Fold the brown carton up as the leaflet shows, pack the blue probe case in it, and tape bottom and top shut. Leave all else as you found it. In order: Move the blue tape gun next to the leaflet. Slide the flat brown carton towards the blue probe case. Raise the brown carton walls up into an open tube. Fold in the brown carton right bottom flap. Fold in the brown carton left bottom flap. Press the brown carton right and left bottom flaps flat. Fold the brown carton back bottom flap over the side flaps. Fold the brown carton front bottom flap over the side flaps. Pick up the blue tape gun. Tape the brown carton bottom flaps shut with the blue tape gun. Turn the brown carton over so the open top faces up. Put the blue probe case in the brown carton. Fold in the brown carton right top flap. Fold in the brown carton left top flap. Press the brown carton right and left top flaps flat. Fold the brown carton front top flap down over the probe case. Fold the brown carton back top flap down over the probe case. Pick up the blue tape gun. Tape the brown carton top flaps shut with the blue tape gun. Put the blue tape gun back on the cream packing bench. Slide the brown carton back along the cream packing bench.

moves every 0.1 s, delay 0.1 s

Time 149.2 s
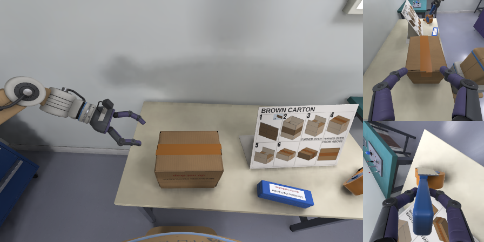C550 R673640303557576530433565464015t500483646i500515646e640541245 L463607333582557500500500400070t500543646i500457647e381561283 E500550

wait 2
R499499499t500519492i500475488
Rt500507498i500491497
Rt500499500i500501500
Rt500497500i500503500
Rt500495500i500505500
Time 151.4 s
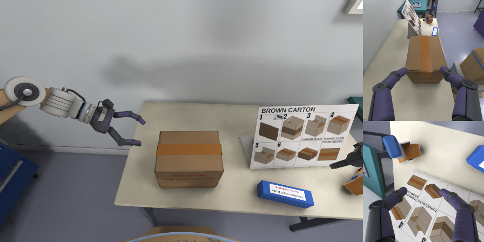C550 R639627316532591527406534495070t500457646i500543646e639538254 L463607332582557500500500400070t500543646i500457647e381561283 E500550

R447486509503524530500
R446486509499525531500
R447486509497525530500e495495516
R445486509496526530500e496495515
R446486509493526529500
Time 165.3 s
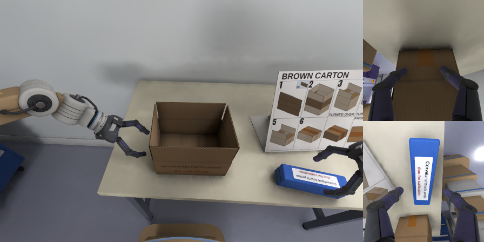C550 R604615298475597506476500403086t500448646i500551647e640533246 L466616328571571500500500600070t500544646i500457647e381549287 E500550

R500521500t500503500i500495500
R499518499t500511499i500484499
R499517499t500497500i500505500
R499515499
R500508498
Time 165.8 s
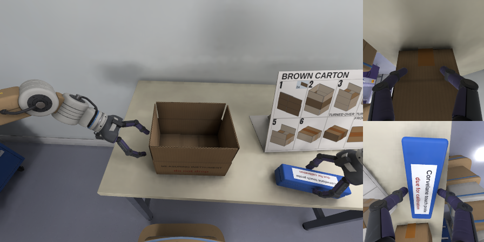C550 R604626298475597505476499403066t500457646i500540647e640535249 L466616328571571500500500600070t500544646i500457647e381549287 E500550

R500502499
hold
R499498499
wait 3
R499498500
hold
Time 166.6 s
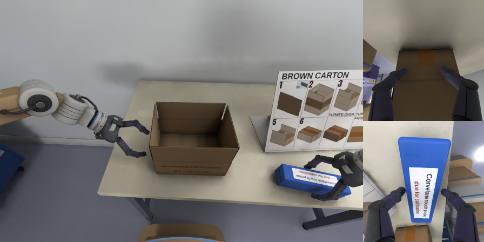C550 R604628298475597506476500403077t500453646i500546647e640536249 L466616328571571500500500600070t500544646i500457647e381549287 E500550

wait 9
Rt500504500i500497500
Rt500505500i500495500
hold
Rt500504500i500495500
Rt500504500i500495500
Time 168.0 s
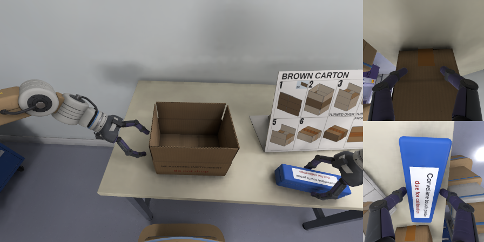C550 R604628299475597506476500403068t500457646i500542647e640536249 L466616328571571500500500600070t500544646i500457647e381549287 E500550

Rt500504500i500495500
Rt500505500i500495500
Rt500505500i500495500
Rt500505500i500495500
Rt500500499i500495500
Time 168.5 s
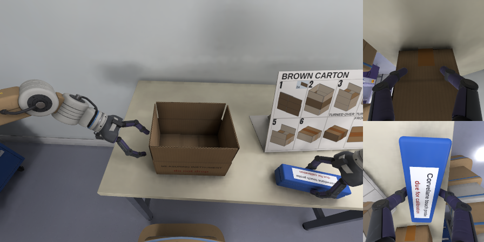C550 R604628299475597506476500403055t500463647i500535647e640536249 L466616328571571500500500600070t500544646i500457647e381549287 E500550

Ri500495500
Rt500508498i500490498
Rt500519496i500477493
Rt500527493i500466487
Rt500526493i500465487
Rt500527492i500464486
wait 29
R499484499
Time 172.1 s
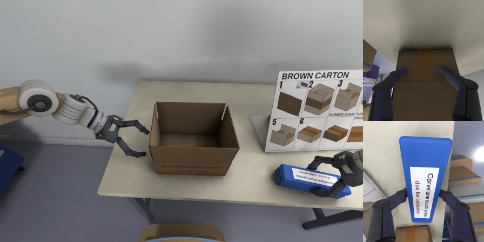C550 R604628299475597506476500403049t500466646i500532646e640536249 L466616328571571500500500600070t500544646i500457647e381549287 E500550

R497470499
R491462501
R486457503
R481456505e497485511
R480459506e495484515
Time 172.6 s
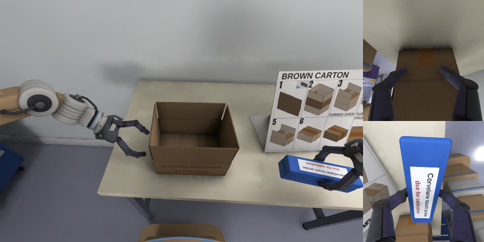C550 R599609300475597506476500403049t500466646i500532646e640532249 L466617328571571500500500600070t500544646i500457647e381549287 E500550

R486473504e496488512
R495490500
hold
hold
hold
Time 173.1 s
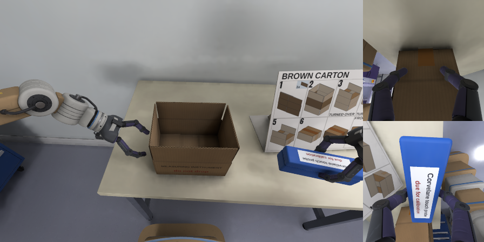C550 R596602301475597506476500403049t500466646i500532646e639529251 L466616328571571500500500600070t500544646i500457647e381549287 E500550

hold
hold
R498498500
hold
hold
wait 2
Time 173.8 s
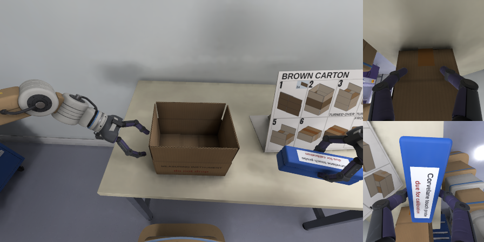C550 R595603301475597506476500403049t500466646i500532646e639529251 L466616328571571500500500600070t500544646i500457647e381549287 E500550

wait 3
R482485504500499500500
R463473510500497500500
R455468513500497500500e483473535
R456469512500497500500e480471533
R456468512500497500500e476468532
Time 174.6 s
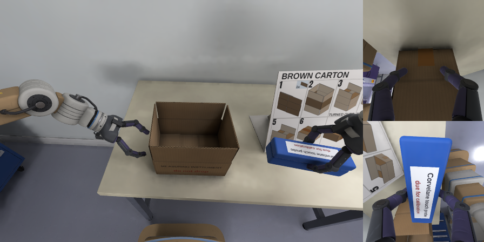C550 R583594305475597505479500402049t500466646i500532646e635522261 L466616328571571500500500600070t500544646i500457647e381549287 E500550

R457470511500497501500e473469529
R457469512500497501500e470471527
R457470512500497501500e468475526
R455474512500497500500e465478526
R454478513501497500500e463482526
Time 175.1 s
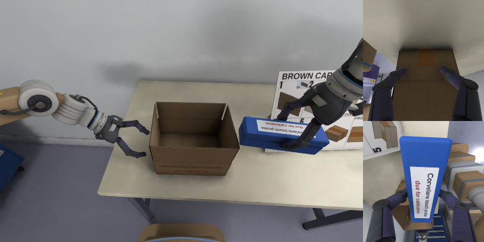C550 R560579312475597503484499401049t500466646i500532646e620506276 L466616328571571500500500600070t500544646i500457647e381549287 E500550

R452483513501497501500e460486525
R451488513500497501500e458489524
R451494514500497501500e455494523
R450497515501497501500e453497521
R450498514501497501500e451498518
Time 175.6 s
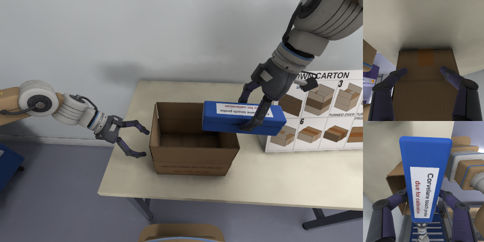C550 R534572320475597501490499400049t500466646i500532646e598498289 L466616328571570500500500600070t500544646i500457647e381549287 E500550

R450498514501497501500
R451498514501497501500
R454498513501497500500
R473498507
R493498502
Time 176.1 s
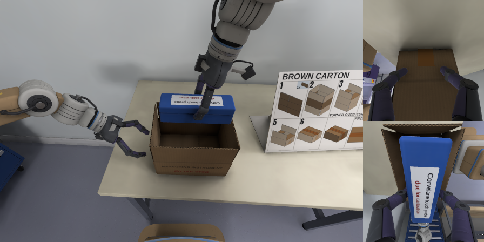C550 R507572328475597500496499400049t500466646i500532646e570498296 L466616328571570500500500600070t500544646i500457647e382549287 E500550

hold
hold
R501498499
hold
hold
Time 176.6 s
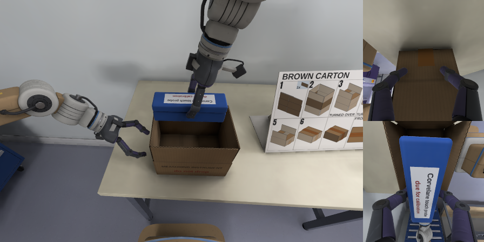C550 R504572329475597501496500400049t500466646i500532646e568498296 L466616328571570500500500600070t500544646i500457647e382549287 E500550

hold
hold
hold
hold
hold
Rt500525493
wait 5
R502516499
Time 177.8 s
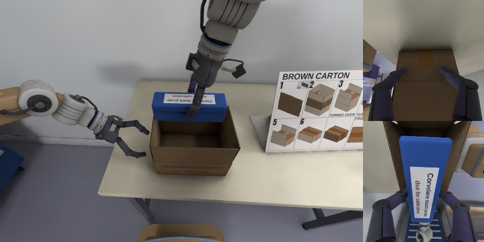C550 R504572329475597501496500400049t500466646i500532646e568498296 L466616328571570500500500600070t500544646i500457647e382549287 E500550

R502535499
R502542498
R501540498
R502541498
R501540498
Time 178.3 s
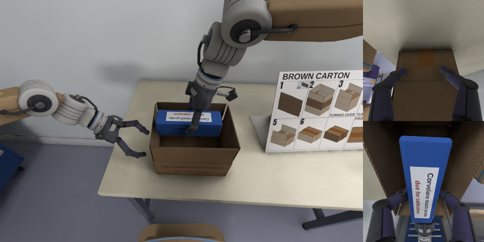C550 R504592329475597500496499400049t500466646i500532646e569509301 L466616328571570500500500600070t500544646i500457647e382549287 E500550

R501540498
R502540498e497526506
R501539499e496525505
R501535499e496523504
R501530498e495520503
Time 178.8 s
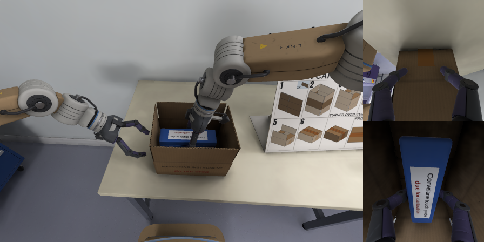C550 R505616329475597500497499400049t500466646i500532646e567525305 L466616327571570500500500600070t500544646i500457647e382549287 E500550

R502523498
R501516499
R501511499
R501505499
hold
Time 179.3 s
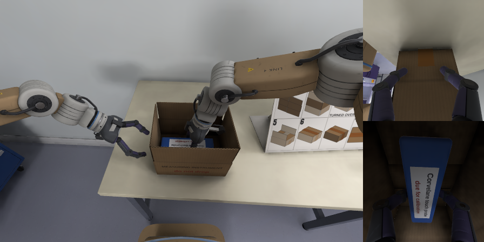C550 R504626329475597500496500400049t500466646i500532646e566531306 L466617328571570500500500600070t500544646i500457647e382549287 E500550

hold
L501499499
hold
hold
R501498499
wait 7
Rt500522495i500468489
Rt500509499i500486497
Rt500499500i500501500
Rt500497500i500503500
Rt500496500i500504500
Rt500488500i500512500
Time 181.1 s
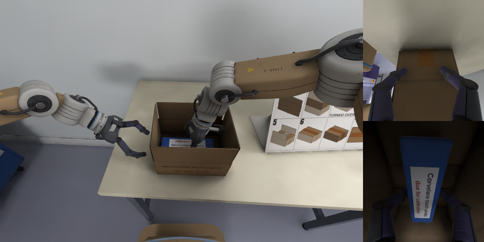C550 R505626329475597501496500400055t500463646i500535647e566531306 L466617328571570500500500600070t500544646i500457647e382549287 E500550

Rt500490500i500512500
Rt500494500i500508500
hold
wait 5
R503499499
hold
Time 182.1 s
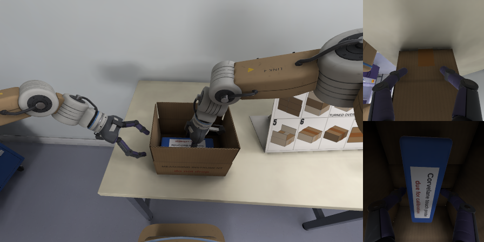C550 R505626329475597501496500400075t500454646i500545647e566531306 L466617328571570500500500600070t500544646i500457647e382549287 E500550

hold
hold
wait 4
R502478498
R502457498 L502499500
R501449499 L502498500
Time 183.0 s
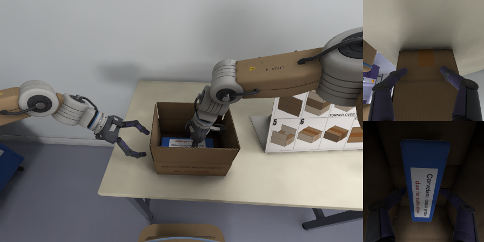C550 R505622329475597501496500400075t500454646i500545647e567529305 L466617327571570500500500600070t500544646i500457647e382549287 E500550

R501448499 L502498500500501501500
R501448499
R500448499 L501499500500501500500
R500448499 L501499500
R504451499499500501500 L501499500
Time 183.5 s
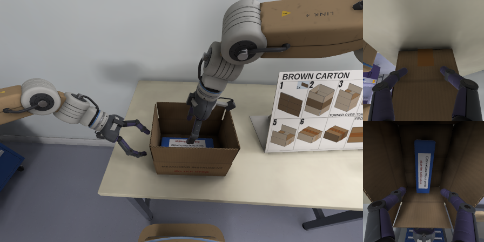C550 R505595329475597501496500400075t500454646i500545647e570512302 L467617328571571499501500600070t500544646i500457647e383549288 E500550

R521462498500500504500e525480490 L501498500
R539474498500500508500e549490490 L501498501500501500500
R546488497500500511500
R547496497500499514500
R548500497500499515500 L501499500
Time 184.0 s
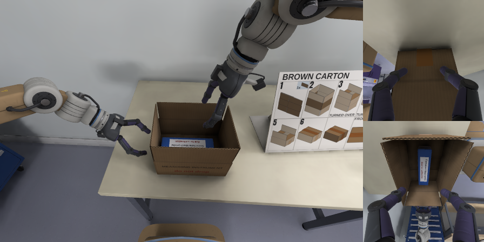C550 R519578329464593502496500400075t500454646i500545647e590505296 L467617329571570498502500600070t500544646i500457647e384549288 E500550

R550502497500500515500
R549509497500500514500 L500498500500501500500
R546517497500500515500 L500499500
R539530498500500515500 L501499500
R530538498500500514500 L501499500
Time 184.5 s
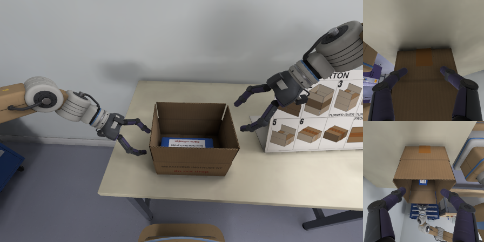C550 R543582328439580502496500400075t500454646i500545647e621519282 L467617330571570498503500600070t500544646i500457647e384549289 E500550

R516526498500500509500
R505508499
hold
hold
hold
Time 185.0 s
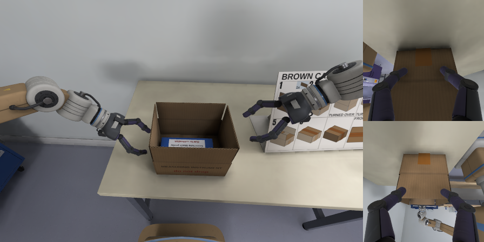C550 R551593327429570502497500400075t500454646i500545647e627529276 L467617330571571498503500600070t500544646i500457647e384549289 E500550

hold
R498498499
R497498499
hold
hold
hold
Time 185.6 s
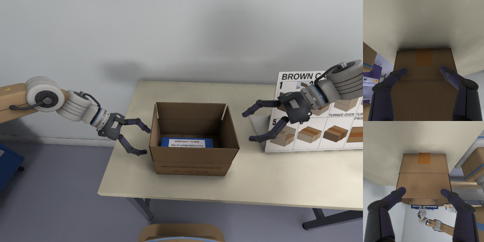C550 R551592327429571502496500400075t500454646i500545647e627529276 L467617330571571498503501600070t500544646i500457647e384549289 E500550

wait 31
R487503499 L510498499
R474507499e489500515 L519498498
R468506500e486500518 L516499498
R467502501 L507499499
R468503500
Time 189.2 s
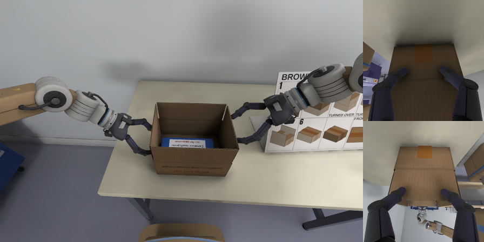C550 R540595328429571502497499400075t500454646i500545647e623529281 L472617330571571498503501600070t500544646i500457647e387550291 E500550

R468506499 L501498498501501500500t500499500
R470511500i500497500
R473517500i500497500
R479522500i500497500 Li500499500
R484526499i500497501
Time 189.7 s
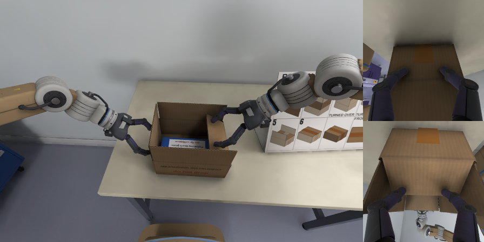C550 R525602328429571502497499400076t500454646i500546646e615533289 L473617330570571498503500600071t500545646i500458646e387550291 E500550

R493523498i500497501
R503514498 Lt500498499
R516496498
R527482499t500501500 L500498499
R536487498 L496496499t500499500
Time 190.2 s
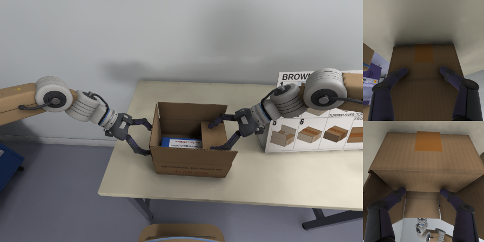C550 R527607328429571502496500400073t500454646i500544647e614538290 L473617330571571498503500600069t500543645i500457646e387550291 E500550

R539502498i500501500 L491491499
R534516498 L487478499t500501500
R524523498 L487465499
R508522498e497506503 L494460499
R495517499i500501500e492506508 L502462499
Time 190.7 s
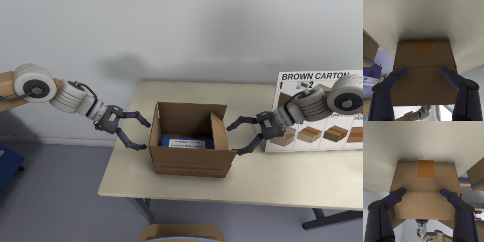C550 R542614327429570502497499400073t500455646i500544647e621538283 L468604330571571498503499600070t500543645i500457646e382543289 E500550

R493508500 L514472499t500500501
L524483498
R499499499 L529493498
L531500498
L531508498
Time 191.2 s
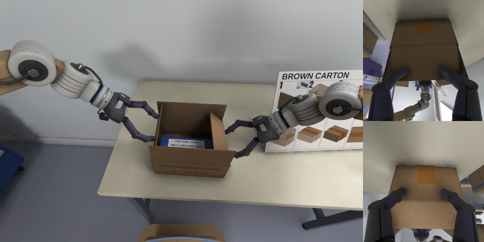C550 R541616328429571502497499400074t500455646i500545647e620539284 L478596330570571497504500600070t500543646i500457646e387540293 E500550

Ri500501500 L529515498
L524521498
L520525498i500501501
L513529498
L507530498
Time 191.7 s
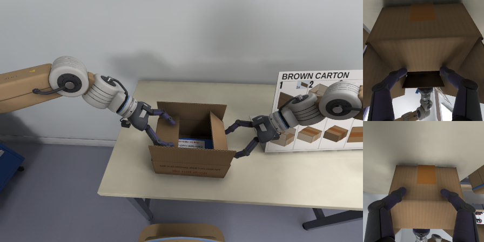C550 R541616328429571502497500400074t500455646i500545647e620539284 L491606329571571497504500600070t500543646i500457646e397546298 E500550

L502520498
hold
L499501499
hold
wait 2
R501476499t500490500i500511500 L487481499t500491500i500509500
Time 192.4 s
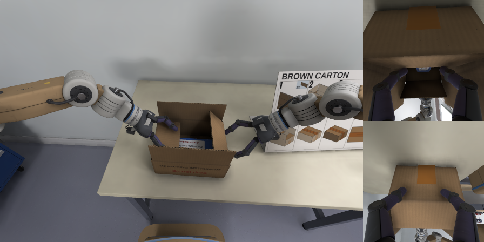C550 R541616328429571502497500400074t500455646i500545647e620539284 L492613329571571497504500600070t500543646i500457647e399550298 E500550

R503453499t500479500i500526499 L476463500t500488500i500512500e480476495
R498446498t500472500i500528499 L479454499500500500500t500488500i500512500
R491449499500499499500t500482500i500519499 L488452499499499500500t500488500i500512500
R486458499504496497500 L491458504494494501500t500487500i500513500
R482469498509491493500t500496499 L489469509488488502500t500487500i500513500
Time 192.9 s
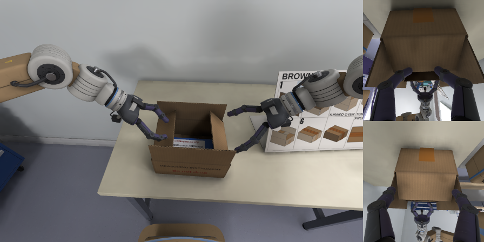C550 R540596328430571503496500400126t500428646i500573646e623530282 L485595329571571498502500600044t500530646i500470647e392540296 E500550

R478481498516484488500t500496499 L484479514482481503500t500497499i500506499
R476491497521479484500t500498500 L479487516478475504500t500492498i500511497
R475497496523476482500e467471520 L478492518476472504500t500496500i500505500
R475499495523475482500 L483492520475471504500t500492498i500510497
R475499496520475481500t500501500 L497492524477471504500t500486495i500520492
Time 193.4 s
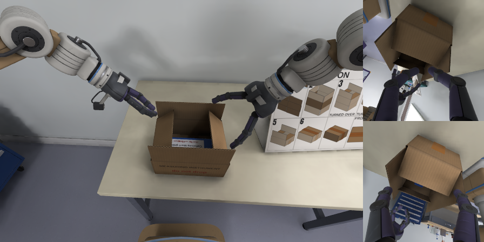C550 R529588327447584508531528409126t500424646i500574646e611516290 L475585338567574500464533587015t500516645i500485645e392533296 E500550

R476500496518473480500 L511492528477470504500t500498499i500503499
R476500496517472479500 L517493528478470504500t500504502i500494503
R475500495516472479500 L518493526478469504500t500507503
R474500495513471478500 L517495523478469504500e548482511
R476500496509472477500 L517499519480471504500e549483507
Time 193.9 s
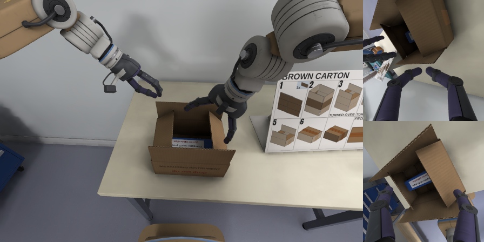C550 R516589326474595518580531450126t500425646i500574646e583503297 L479582352561579501425557534010t500514645i500488646e410528303 E500550

R476500495508471477500 L521511517487479503500e550496505
R477500495508473479500 L524522513494489502500e549508503
R485500497505483486500 L517517506498495501500
R495499498502494495500 L507506500
hold
